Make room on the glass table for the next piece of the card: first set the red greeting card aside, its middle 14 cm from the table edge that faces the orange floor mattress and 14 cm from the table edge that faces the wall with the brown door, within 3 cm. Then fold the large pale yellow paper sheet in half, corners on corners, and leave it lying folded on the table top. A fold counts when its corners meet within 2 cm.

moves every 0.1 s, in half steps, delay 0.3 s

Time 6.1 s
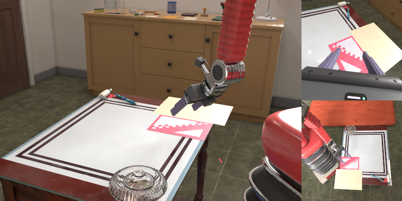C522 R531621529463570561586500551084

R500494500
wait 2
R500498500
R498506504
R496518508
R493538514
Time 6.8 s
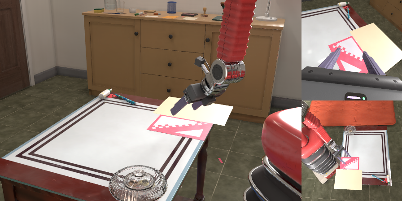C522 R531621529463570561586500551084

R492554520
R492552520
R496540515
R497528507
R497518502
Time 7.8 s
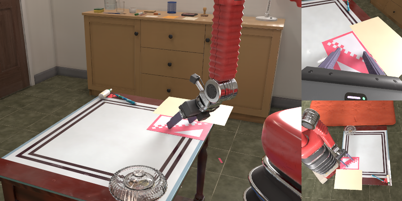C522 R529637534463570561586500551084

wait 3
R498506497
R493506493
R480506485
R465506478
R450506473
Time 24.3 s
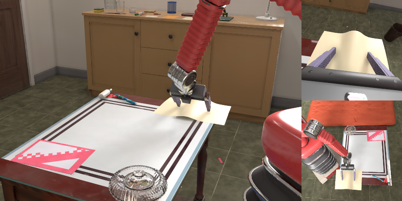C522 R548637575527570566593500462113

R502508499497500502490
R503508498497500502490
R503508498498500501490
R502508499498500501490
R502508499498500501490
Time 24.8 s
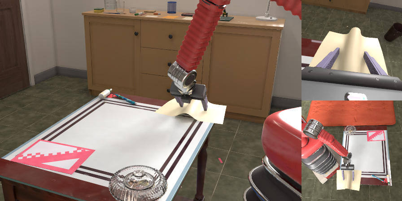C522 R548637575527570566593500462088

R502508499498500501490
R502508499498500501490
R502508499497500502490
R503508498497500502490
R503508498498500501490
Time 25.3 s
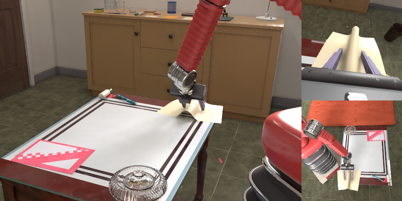C522 R548637575527570566593500462064

R502508499498500501490
R502508499498500501490
R502508499498500501490
hold
R502508499496500501497
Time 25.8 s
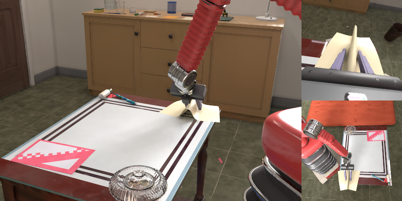C522 R548637575527570566593500462040

hold
R502508499498500501500
hold
R502506499498500501490
R502500499498500501490
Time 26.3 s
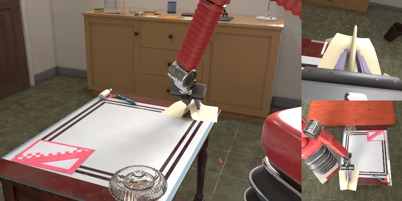C522 R548637575527570566593500462031

R503496498498500501490
R502490499498500501490
R500488500498500501490
R500488500498500501490
R501488497
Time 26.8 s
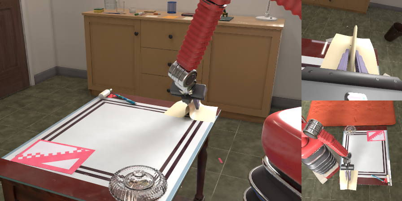C522 R548636575526570566593501462021

R501488497499500498494
R500486500499500498494
R501484502
R503472501
R500448500
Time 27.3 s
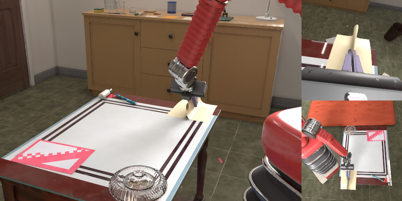C522 R548634575526571565593500462003

R498432501
R498428501
R502434499
R501442497
R500456500
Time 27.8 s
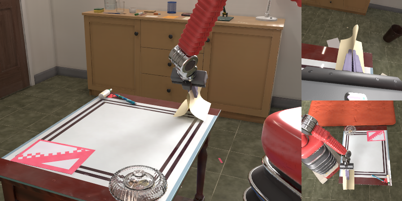C522 R548622575526571565593500463002

R502474499
R502488499
hold
hold
hold
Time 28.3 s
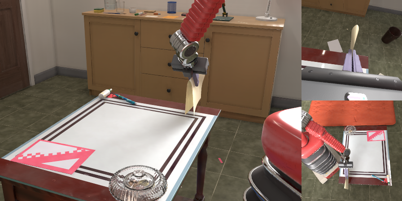C522 R548611575526571565593500462002

hold
R495496496501500502500
R484496491502500503500
R463496481504500509500
R442498474506500513500
R427498467507500514500
R419498463507500517500
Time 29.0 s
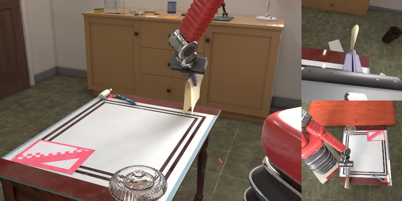C522 R545611573525571566593502462002

R415496461506500520500
R417496460508500519500
R417496460508500519500
R418498461508500519500
R418500461508500519500
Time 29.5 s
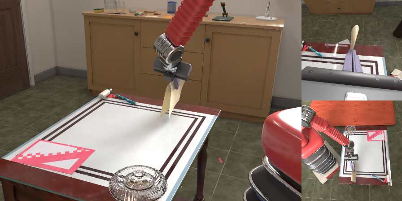C522 R525611564514570570591519463002

R420500460508498519500
R420500460506498520500
R426504459506500520500
R444510461508500519500
R470520467508500519500
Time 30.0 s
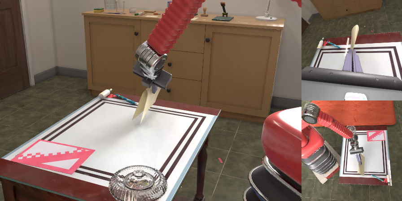C522 R502612553503566575586537465002

R503532476508498519500
R528544481508498519500
R538546481507500517500
R541542482505500514500
R542540484503500508500
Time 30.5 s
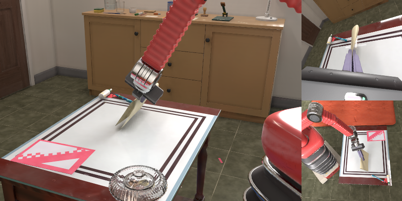C522 R494618544492560580578554468002

R539534483
R536528485501500502500
R533522487
R522514493
R511506495499500498511
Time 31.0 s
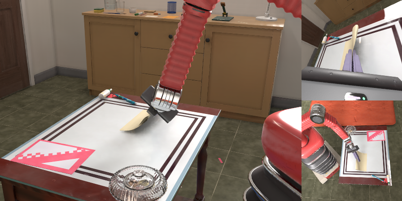C522 R505630540487556582573562470002

R508502494498500497500
R511500495496500491527
R511496495492500481500
R512492497488502472536
R513492494487502467500
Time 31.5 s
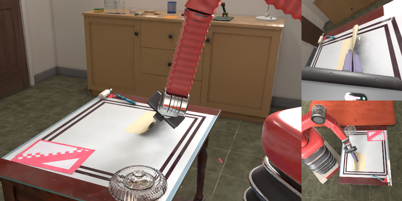C522 R510633538487557581574560470005

R514496493486500466533
R514498493485500467500
R515500494485500467530
R515504494486500466500
R515506494486500466500
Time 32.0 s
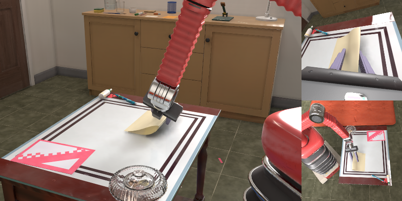C522 R513633536504566575587534464050

R509502496488500472500
R503496498491500480500
R500494500495500489500
hold
R500496500
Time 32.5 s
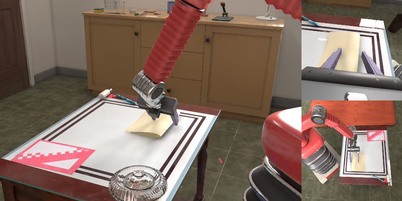C522 R516634535524571566592504462075

hold
R502494499500500500495
R503482498500502500500
R509466496500502500493
R523450487500502500500
R539440479
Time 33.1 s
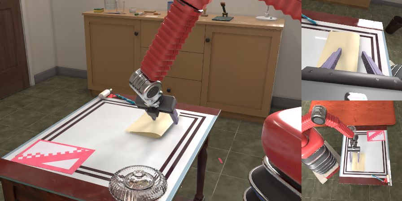C522 R517633535527571565592500462075

R552444477
R561456483502502499494
R561474507
R552488534
R539498553
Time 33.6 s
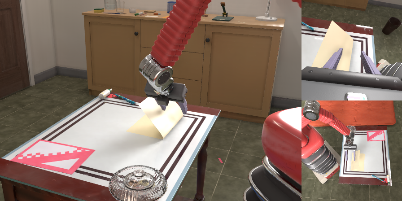C522 R526621531527571565592501461064

R521502559
R486512551499500498500
R455522538
R446532527
R451538521
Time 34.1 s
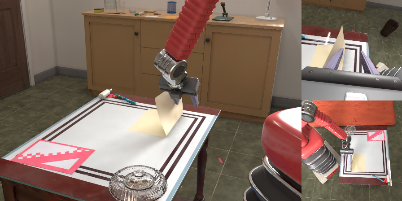C522 R536620542528571565592500460062

R461542514
R472540509
R485530506
R493518504
R497508502
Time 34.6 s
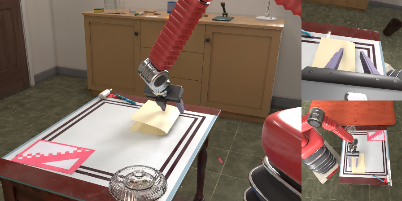C522 R523630548529571564592499460062

hold
hold
hold
R502498499
R502502499
R501510497
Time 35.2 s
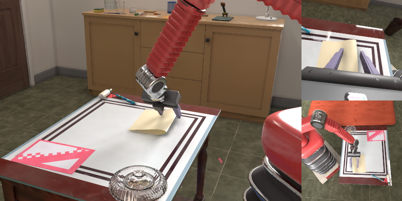C522 R522634549528571565592500460062

R501514497
R499510498
R500506500
hold
R502506499500500500472
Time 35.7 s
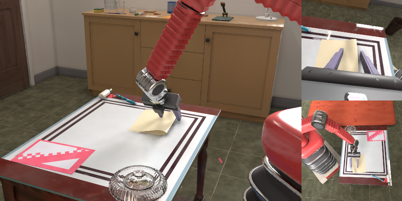C522 R522637549528571565592500460062

hold
hold
hold
hold
R503504501496500498500
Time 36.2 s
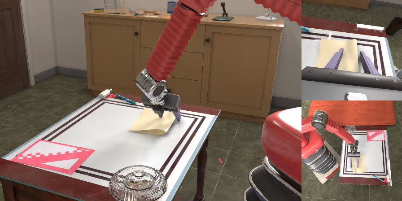C522 R522637549528570566592501460062

hold
hold
R504504499499500498504
R504502499
R504498499
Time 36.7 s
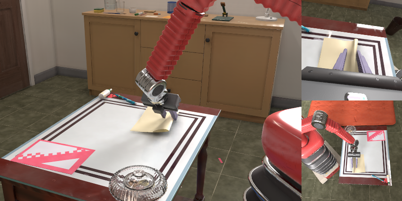C522 R521637549528570565592501460035

R504484499
R503466501
R500446500
R500436500
R500446500
R501464502
R503482501
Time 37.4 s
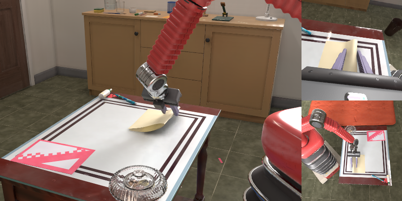C522 R522630549528571565592500460039

hold
hold
hold
hold
hold
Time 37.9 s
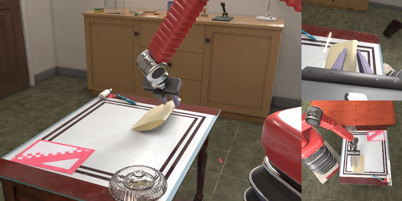C522 R522623549528571565592500460039

hold
hold
hold
hold
hold
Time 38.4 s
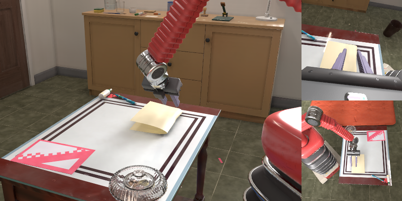C522 R522623549528571565592500460039

hold
hold
hold
hold
hold
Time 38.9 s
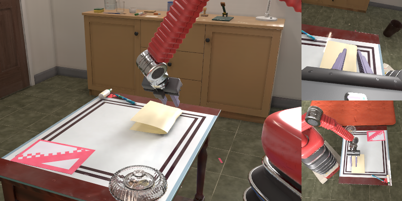C522 R522623549528571565592500460039

hold
hold
hold
hold
R500500486500500500518
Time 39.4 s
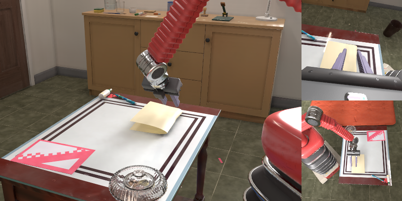C522 R522623549528571565592500460039

R499502470500498500500
R495504450500496500500
R496508437500496500500
R497510432500496500500
R497510435
R491514448500498500500
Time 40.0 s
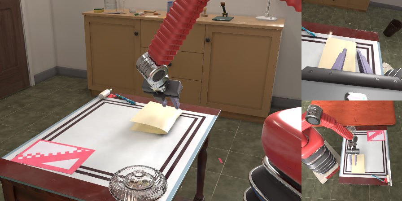C522 R522624543527571565592500461043

R485522464
R480532485
R479538502
R486536505
R492528503
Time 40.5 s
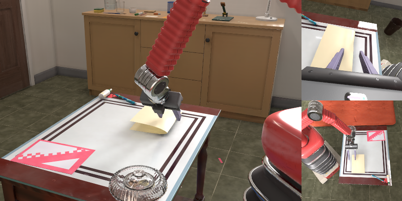C522 R519628528525570566593500464057

R497518502
R498510501
R500508500498498501472
R502508499497498499500
hold
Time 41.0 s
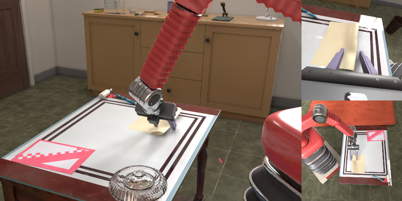C522 R516637528526570566593500464057

hold
hold
hold
hold
hold
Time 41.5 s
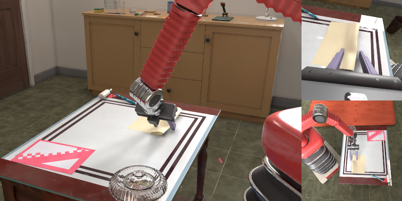C522 R516637528525570567593501464051

R503508501497500499504
R504504499
R504500499496500498506
R504486499
R503466501499500498510
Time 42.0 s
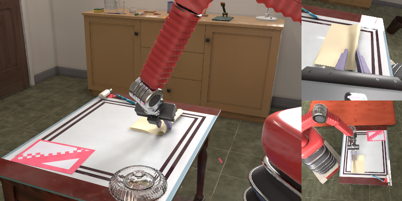C522 R515637528525570567593501464029

R504444499500500500500
R506434498500500500506
R505444497
R503464498
R502482499
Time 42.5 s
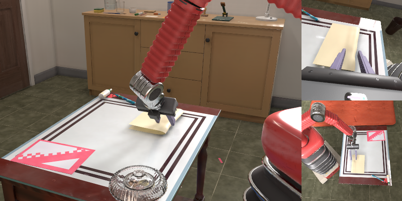C522 R516631528525571566594500465045

hold
hold
hold
hold
hold
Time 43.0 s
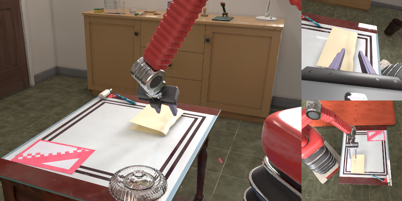C522 R517622528525571566594500465050

R508496516500502500507
R519496535
R528498556500504500500
R534500568500504500500
R540502577500504500500
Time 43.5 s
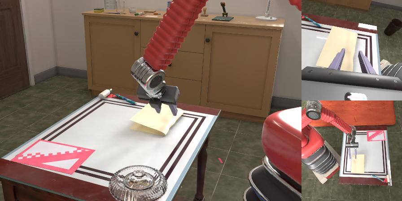C522 R518622529526570566593500464050

R541504574500504500500
R530516562500504500500
R518530548
R505540533
R495542518501500502500
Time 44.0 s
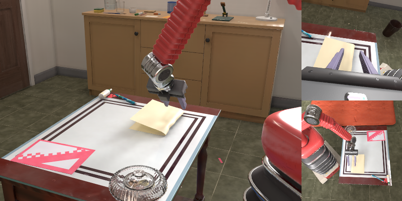C522 R527624547528571565592500460057

R493538507
R493528504
R497518502
R500510500
R501504497
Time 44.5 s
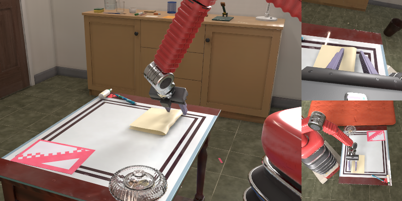C522 R528634555529571564591500459057

R501504497
hold
R502504499
R502504499499500498472
hold
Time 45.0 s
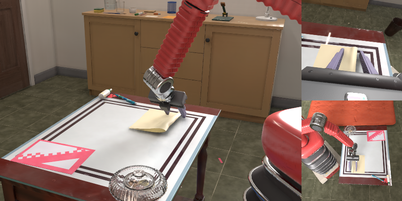C522 R528637556528570565591501459057

hold
hold
hold
hold
hold
hold
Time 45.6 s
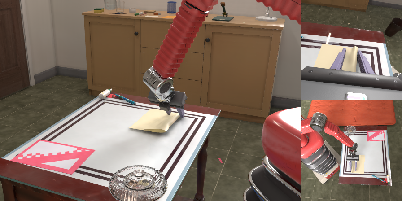C522 R528637556529570566591501459039

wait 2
R502502499497500499505
R502498499
R503484498
R502466496497500499516
R502446496
R505436497500500500515
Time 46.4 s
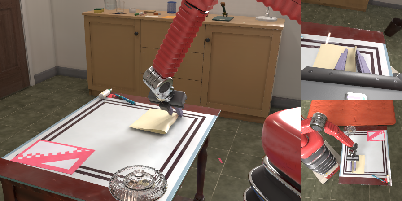C522 R528637556529570565591500459029

R506446498
R503464498
R502482499
hold
hold
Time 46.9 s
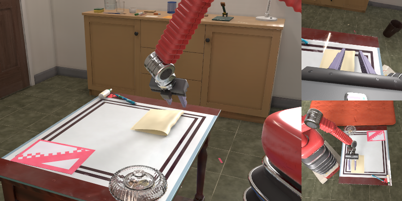C522 R529625555528571565591500459049

R498490497500500500505
R496478491500500500523
R492454481
R489432473500500500540
R485422467500500500538
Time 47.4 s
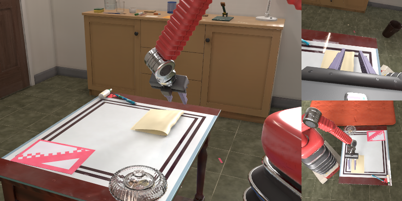C522 R529622555529571564591500459049

R485428464500500500533
R489448473
R494470487
hold
R499494498
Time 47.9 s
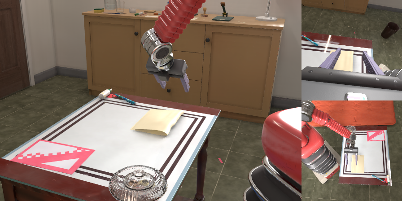C522 R525605547528571565592501460085

hold
hold
hold
hold
hold
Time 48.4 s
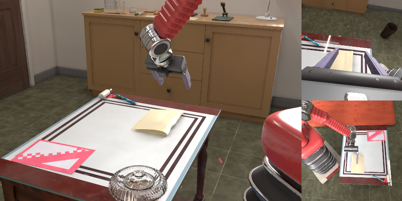C522 R525603546528571565591500459096

hold
hold
hold
hold
hold
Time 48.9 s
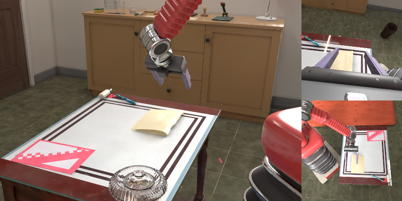C522 R525603546528571565591500459096

done
